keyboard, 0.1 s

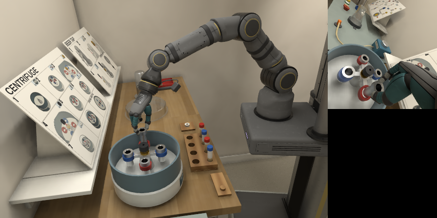R -102 394 615, -3 100 0, -65 -2 -76, 14, tips 14 21 104, 13 57 105, 6 38 52. Base. Camera 563, -4 47 88, 100 9 0

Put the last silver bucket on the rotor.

> f2 x14
